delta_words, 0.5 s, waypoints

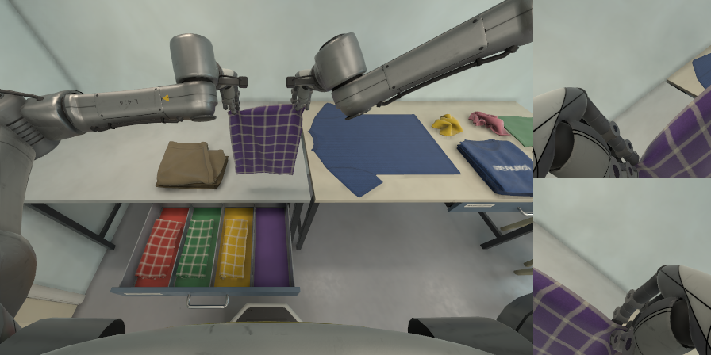R 97 342 538, -6 98 17, -11 -17 98, 0, tips 19 53 131, 27 66 137, 6 56 137, -11 51 132. L -98 340 538, 5 98 17, -9 18 -98, 0, tips 17 -40 135, 25 -55 136, 6 -53 136, -11 -52 131. Base. Head 0 52. Camera 1552, 0 79 62, 100 0 0

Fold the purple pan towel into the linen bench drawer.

R right 0t500508496i499495499m500491496r500500500 L right 0t502479492i497513495m500507496r500499500 B500500500
